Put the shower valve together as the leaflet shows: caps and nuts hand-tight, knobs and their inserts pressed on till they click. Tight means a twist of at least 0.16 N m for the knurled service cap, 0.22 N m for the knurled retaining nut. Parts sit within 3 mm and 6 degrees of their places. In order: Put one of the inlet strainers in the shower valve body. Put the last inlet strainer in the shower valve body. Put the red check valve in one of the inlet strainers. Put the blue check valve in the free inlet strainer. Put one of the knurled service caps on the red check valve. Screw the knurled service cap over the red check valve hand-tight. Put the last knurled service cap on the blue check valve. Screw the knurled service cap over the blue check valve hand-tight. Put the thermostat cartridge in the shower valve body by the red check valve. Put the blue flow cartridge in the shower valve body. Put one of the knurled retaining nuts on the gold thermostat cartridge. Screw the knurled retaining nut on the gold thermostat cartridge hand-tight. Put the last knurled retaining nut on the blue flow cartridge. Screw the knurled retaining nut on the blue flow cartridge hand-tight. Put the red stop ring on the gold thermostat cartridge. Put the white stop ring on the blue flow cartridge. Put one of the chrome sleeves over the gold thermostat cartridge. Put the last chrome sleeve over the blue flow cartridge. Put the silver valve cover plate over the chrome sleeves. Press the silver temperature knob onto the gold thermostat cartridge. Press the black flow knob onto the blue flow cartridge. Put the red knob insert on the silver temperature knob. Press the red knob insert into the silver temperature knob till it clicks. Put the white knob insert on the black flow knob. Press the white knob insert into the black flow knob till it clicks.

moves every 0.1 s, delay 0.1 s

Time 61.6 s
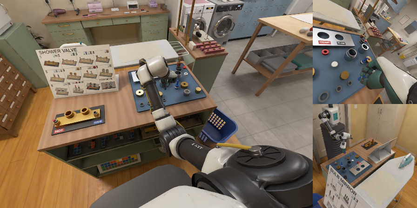C550 R514624389500600500555500583002t515539625i524556625m506557627r490541557l479540552e518615300 E475550

hold
B500500502
B499499510
B499498521
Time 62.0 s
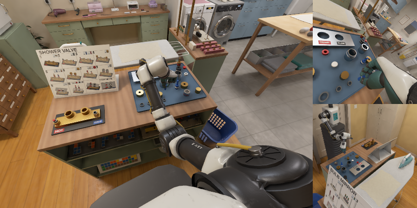C550 R514624389500600500555500583002t515539625i524556625m506557627r490543556l478541551e518615301 E475550

B499497533
B498496543
R499498499t500513496i498494498l500501500 B497495552
Rt500513495 B497494561
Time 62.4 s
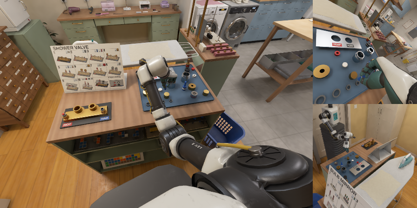C550 R514624389500600500555500583002t515539625i524556625m506557627r490543556l478541551e517615301 E475550

B497493568
Rt501514495 B497493573
B496493578
B496492578
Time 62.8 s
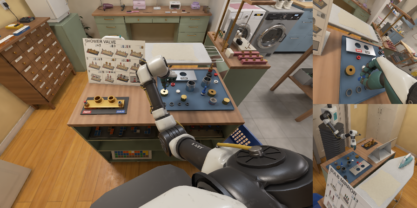C550 R514624389500600500555500583002t515539625i524556625m506557626r490543556l478542551e516615301 E475550

B496492580
B497493577
B497493574
B497493569
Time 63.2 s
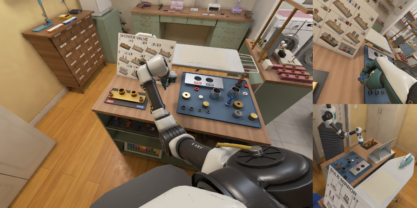C550 R514624389500600500555500583002t515539625i524556625m506557626r490543556l478542551e516615301 E475550

B497494562
B497495556
B498496545
B498496536
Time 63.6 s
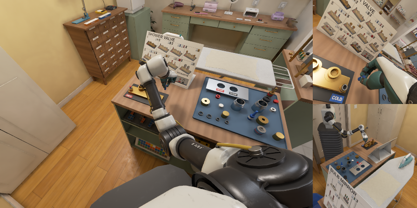C550 R514624389500600500555500583002t515539625i524556625m506557626r490543556l478542551e517615301 E475550

R500498499500500501500t500512496i499495498 B499497525
B499499513
R500498499
hold
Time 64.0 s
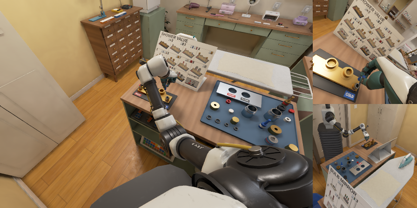C550 R514624389500600500555500583002t515539625i524556625m506557626r490543556l478542551e518615300 E475550

hold
hold
hold
R505499494500496500500
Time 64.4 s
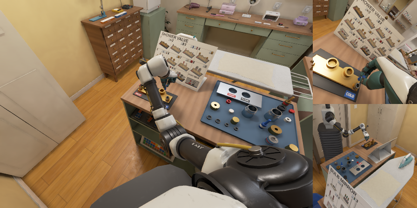C550 R514624389499600500555500583002t515539625i524556625m506557626r490543556l478542551e518615301 E475550

R509500488500492500500
R512506485500490500500
R511512486500491499500
R507516491500494499500
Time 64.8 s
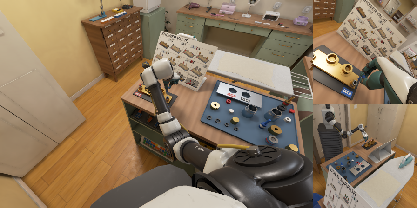C550 R518627384500600500545500589002t515539625i524556625m506557626r490543556l478542551e524619296 E475550

R503515495500497500500
R500511498
R499506499
R499502499
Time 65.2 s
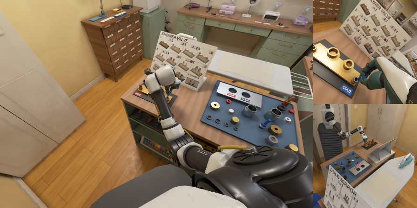C550 R519632384500600500543500590002t515539625i524556625m506557626r490543556l478542551e526621293 E475550

hold
R500499498
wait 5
R499498499
hold
hold
R496503499501500500500
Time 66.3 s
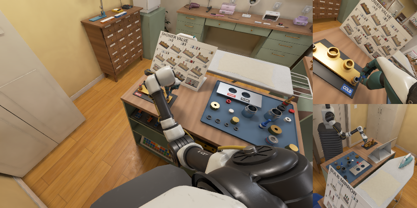C550 R519632384500600500543500590002t515539625i524556625m506557626r490543556l478542551e526622293 E475550

R494507499502500499500
R495511499
R498512499501500500500
R500514499
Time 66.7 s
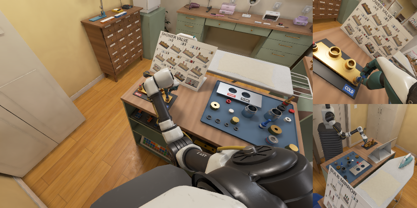C550 R518636384501600501543499590002t515539625i524556625m506557626r490543556l478542551e526622291 E475550

R500516498t501512496m499491495
R498516498t502513496
R498507500t502515495i499494498m500489494
Rm500490495
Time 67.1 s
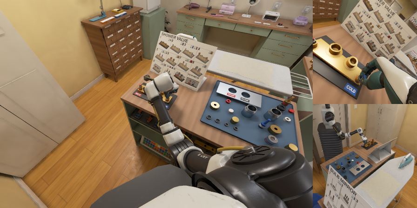C550 R518641384500600501543499590001t515539625i524555625m506556625r490543556l478542551e526623289 E475550

hold
Ri498494498
hold
Rt500508498i499497499m500495498
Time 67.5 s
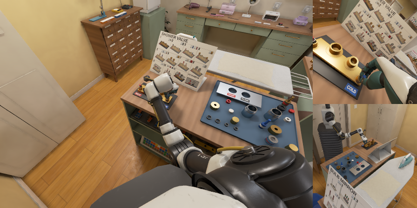C550 R518641384500600501543499590001t515539625i524555625m506556625r490543556l478542551e526623290 E475550

R499498499500499500500t500499500i501500500m501500500
Rt500498500i500502500m500502500
R499498499500500500500t500496500i500504500m500504500
R499494499t500489499i500511500m500510500r500499502l500499501
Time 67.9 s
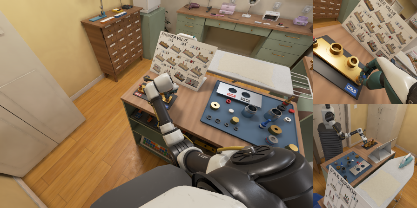C550 R518641384500600501543499591006t515537625i525558625m506558626r490543556l478542551e526623290 E475550

R499487499t500489499i500513499m500513499r500500504l501498505
R500479499t500492499i499507500m500507500r500497505l500499503
R500473499t500497500i499501500m500501500r500498507l501499505
R500472498l501499504
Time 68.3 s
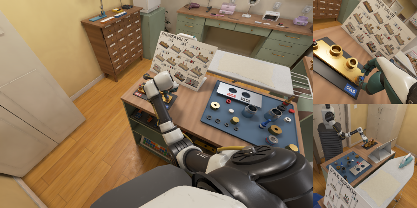C550 R518636384500600501543499590027t515527624i524568625m506569625r490541560l478540555e525622292 E475550

R500477499t500501500r500500504
R499485499499500500500t500501500r500500502l500499502
hold
Rr500500501l500500501
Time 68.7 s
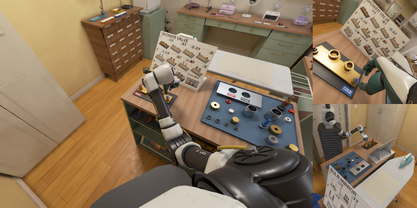C550 R518628384500600501543500590024t515527624i524566625m506567625r490540565l479539559e524620295 E475550

R500498498
R500498498
hold
B499497492
B497492478
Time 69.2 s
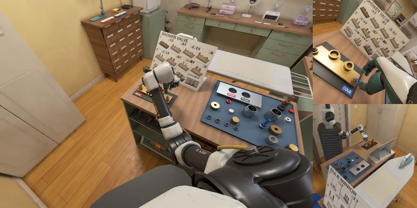C550 R518628384500600500543500590024t515527624i524566625m506567625r490540566l479539559e525620295 E475550

B494487462
B491483449
B489480438
B489478432
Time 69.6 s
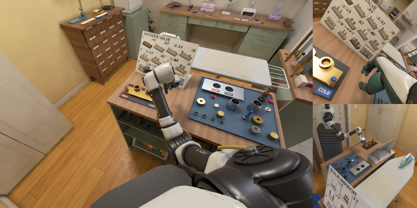C550 R518628383500600500543500590024t515527624i524566625m506567625r490540566l479539559e522620295 E475550

B489476429
B488477431
B489479436
B491482445
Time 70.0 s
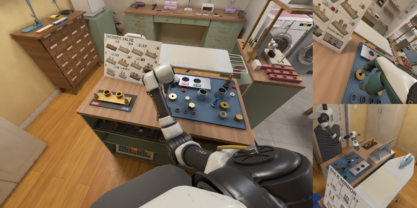C550 R517628384500600500543500590024t515527624i524566625m506567625r490540566l479539559e524620294 E475550

B493486457
B495490471
B498496487
hold
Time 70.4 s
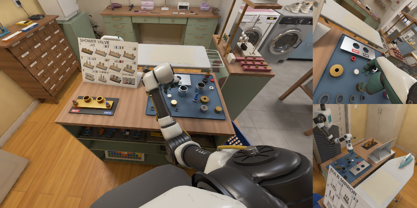C550 R517628384500600500543500590024t515527624i524566625m506567625r490540566l479539559e523620295 E475550

hold
hold
hold
hold
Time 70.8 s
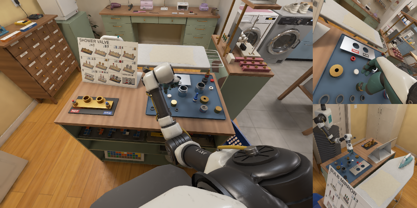C550 R518628384500600500543500590024t515527624i524566625m506567625r490540566l479539559e525620295 E475550

hold
hold
hold
R508498496500496500500t500495500i500505500m500505500
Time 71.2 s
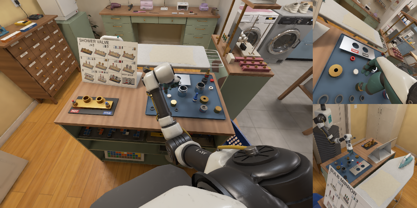C550 R518628384500600500543500590024t515527624i524566625m506567625r490540566l479539559e524620295 E475550

R518499492500492500500t500486500i500514500m500514500
R527504489500488500500
R529510488500487500500
R521521490500489500500
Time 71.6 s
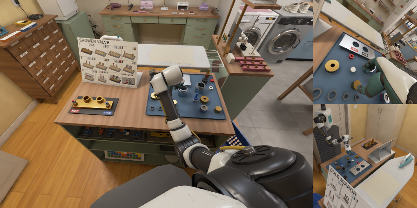C550 R527630381500600500530500595050t515515624i524580625m506580625r490540566l479539559e538624292 E475550

R510529494500494500500
R502528497
R499521499
R499511499
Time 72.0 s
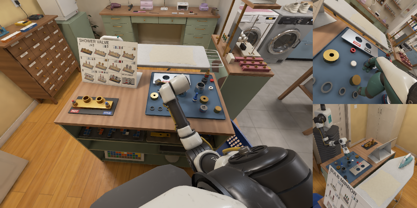C550 R529641379500600500525500597052t515513624i524580625m506581625r490540566l479539559e544626286 E475550

R500505499
hold
hold
hold
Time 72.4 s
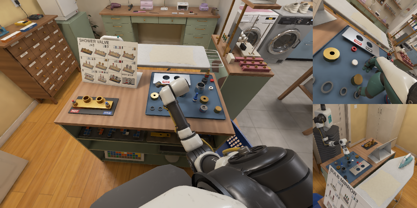C550 R529643379500600500525500597052t515513624i524580625m506581625r490540566l479539559e544626285 E475550

hold
R496508499
R494518499
R495522498
R498516499
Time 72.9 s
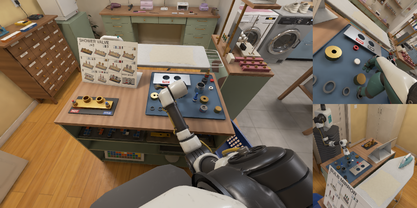C550 R528648379500600500525500597052t515513624i524580625m506581625r490540566l479539559e543627283 E475550

R499509499
hold
hold
Rt500506500i500495500m500495500
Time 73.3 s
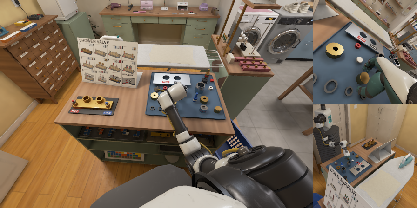C550 R528651379500600500525500597052t515513624i524580625m506581625r490540566l479539559e543628282 E475550

hold
Ri500495500m500495500
Rt500504500i500495500m500495500
Rt500504500i500496500m500495500
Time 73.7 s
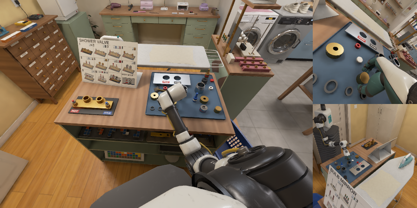C550 R528651379500600500525500597039t515520624i524573625m506574625r490540566l479539559e543628282 E475550

Rt500504500i500496500m500495500
Rt500504500i500496500m500495500
Rt500504500i500496500m500495500
Rt500505500i500496500m500499500
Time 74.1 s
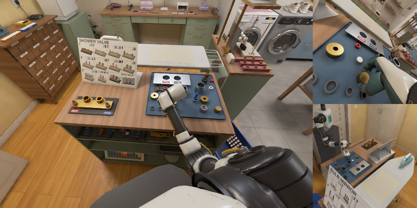C550 R528651379500600500525500597031t515523625i524569625m506569626r490540566l479539559e543628282 E475550

Rt500500499i500496500
Rt500507498i500498499m500496498
Rt501518495i499493498m500490496r500500497l500500498
Rt502524494i498491498m500488496l501500497
Ri498491498r500500497
